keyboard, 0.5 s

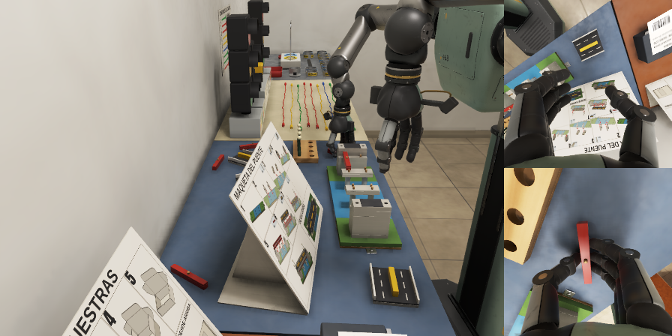R 303 618 1429, -1 100 -1, 84 1 54, 11, tips 0 -19 146, 23 11 147, 0 11 147, -23 10 147. L 259 333 736, -1 100 0, -62 0 -78, 54, tips 0 36 145, 23 -36 147, 0 -35 146, -23 -35 146. Base. Camera 636, -1 43 90, 100 3 0

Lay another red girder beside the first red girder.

R> a1 r15 x11 thumb 0 13 -6 index 0 -6 -3 middle 0 -7 -3 ring 0 -7 -3
